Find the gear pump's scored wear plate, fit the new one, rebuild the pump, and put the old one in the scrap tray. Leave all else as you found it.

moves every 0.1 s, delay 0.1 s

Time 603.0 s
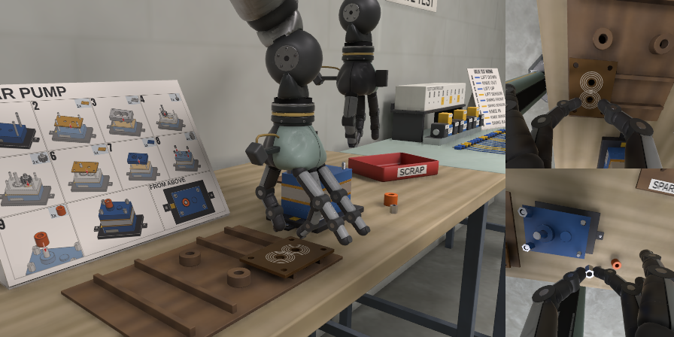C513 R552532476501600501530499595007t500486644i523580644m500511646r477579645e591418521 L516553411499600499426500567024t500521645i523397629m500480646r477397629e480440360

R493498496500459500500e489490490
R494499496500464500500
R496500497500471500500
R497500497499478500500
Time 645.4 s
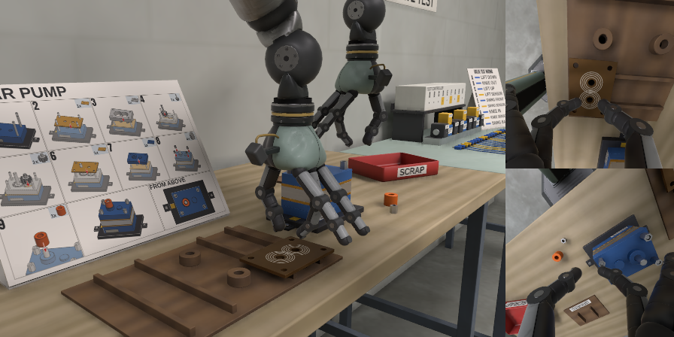C513 R554531474499600500409499459024t500479645i523603629m500520647r477603629e596428525 L515553411499600499426500567024t500521645i523397629m500480646r477397629e480440360

R518499500500454500500
R518498500500455500500
R517499501500456500500e508498506
R517500501500455500500e507499505
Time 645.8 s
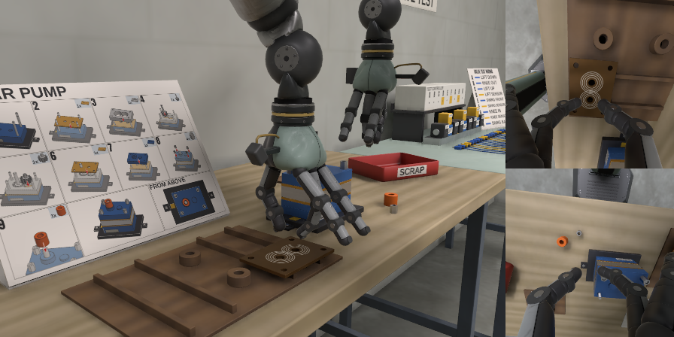C513 R562531473499600500464499407024t500479645i523603629m500520647r477603629e599424527 L516553411499600499426500567024t500521645i523397629m500480646r477397629e480440360

R517500501500455500500
R517500500500456500500
R516500500501460500500
R515502500501464500500
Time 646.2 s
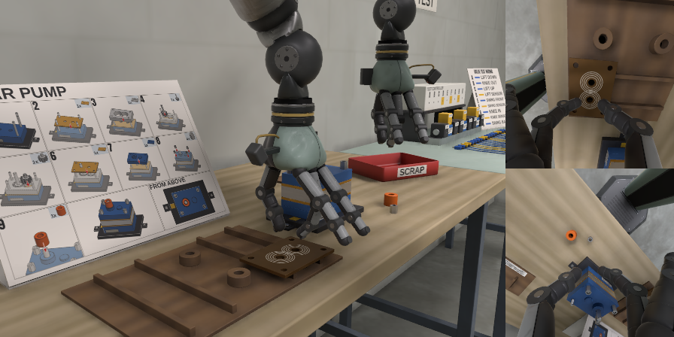C513 R569531473499600500529500404024t500479645i523603629m500520647r477603629e602423529 L516553411499600499426500567024t500521645i523397629m500480646r477397629e480440360

R512505499500470500500
R510513499500476500500e500506501
R508522500500482500500e499512500
R504531500500489500500e497520498
